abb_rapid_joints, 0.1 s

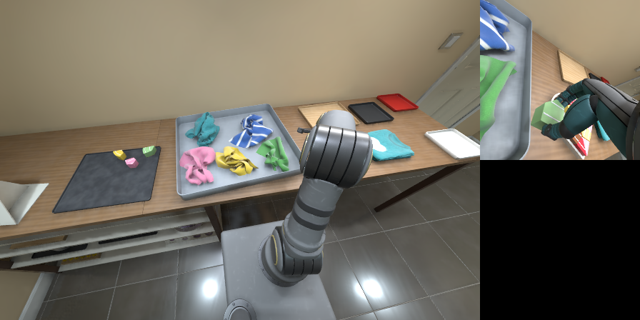R joints 8 14 -29 109 17 22 -13, 460 -259 156, 0 0 -100, 82 -58 -1, 41, tips 13 9 104, 17 63 106, 4 63 106. Torso joints 563. Base. Head -10 52. Camera 13 145 678, 61 -11 -79, -17 -98 0
MoveAbsJ [8.4,14.4,-28.7,109.5,17.2,21.9,-12.9], vmax, fine, tool0;
g_MoveTo 41.4;
Set_thumb [12.7,8.9,104.3];
Set_index [17.2,63.3,105.7];
Set_middle [3.5,62.6,105.5];
Set_torso [562.6];
Set_base [0.0,0.0,0.0];
Set_head [-10.1,51.9];

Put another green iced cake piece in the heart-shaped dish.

MoveAbsJ [15.4,23.0,-30.1,99.1,21.1,25.0,-11.9], vmax, fine, tool0;
g_MoveTo 26.5;
Set_thumb [12.9,14.7,104.0];
Set_index [17.9,59.9,105.2];
Set_middle [3.6,61.4,105.1];
Set_base [0.0,-0.2,0.0];
